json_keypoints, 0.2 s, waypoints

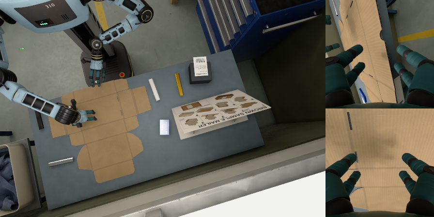R 556 -49 79, -1 0 -100, -1 100 0, 77, tips 19 -48 131, 19 46 131, -19 46 131, -19 -46 131. L 350 51 29, 72 -33 -61, -56 23 -80, 57, tips 19 37 131, 19 -36 131, -19 -36 131, -19 36 131. Base. Camera 744 339 1110, -12 4 -99, 27 96 0
{"right": {"points": [557.6, -49.3, 198.5, 556.4, -97.9, 78.5, 555.8, -0.4, 78.6], "thumb": [18.6, -47.6, 131.2], "index": [18.6, 46.1, 131.0], "middle": [-18.6, 46.1, 131.0], "ring": [-18.6, -46.0, 131.1]}, "left": {"points": [263.3, 90.4, 102.1, 328.5, 59.5, -1.2, 371.7, 41.8, 60.1], "thumb": [18.6, 36.8, 131.0], "index": [18.6, -36.5, 131.0], "middle": [-18.6, -36.4, 131.0], "ring": [-18.6, 36.4, 131.3]}, "base": [0.0, 0.0, 0.000]}

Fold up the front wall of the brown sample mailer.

{"right": {"points": [572.1, -51.5, 168.5, 572.0, -94.7, 48.6, 572.1, -8.5, 48.5], "thumb": [18.6, -39.6, 131.2], "index": [18.6, 35.1, 131.1], "middle": [-18.6, 35.1, 131.1], "ring": [-18.6, -35.0, 131.1]}, "left": {"points": [260.5, 89.5, 90.7, 332.2, 56.5, -5.5, 366.9, 40.9, 48.3], "thumb": [18.6, 30.8, 130.0], "index": [18.6, -27.5, 130.0], "middle": [-18.6, -27.5, 130.0], "ring": [-18.6, 27.3, 130.3]}, "base": [0.4, -0.9, 0.001]}
